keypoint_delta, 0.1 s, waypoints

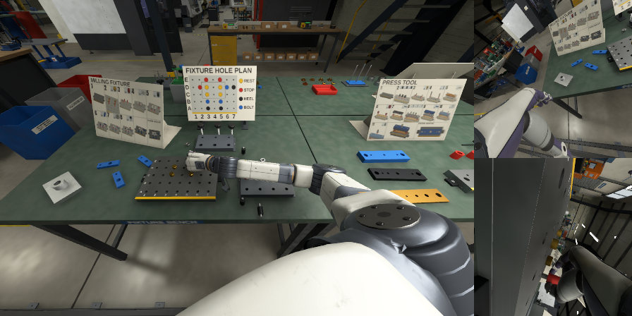R -188 509 482, -32 40 86, -94 -3 -34, 7, tips 14 32 124, 15 62 125, 7 45 63, -10 43 56, -22 42 51. L -579 281 24, 0 100 0, 47 0 -88, 96, tips 15 12 123, 21 -106 124, 4 -106 125, -13 -107 122, -28 -104 102. Base. Head -28 47. Camera 1417, 0 73 69, 100 0 0

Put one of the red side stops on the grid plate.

R500505500494502498506502502t504512497i502488496m500500501r500500500l500500500 L500500501499501500499501500 B500500500 E502500
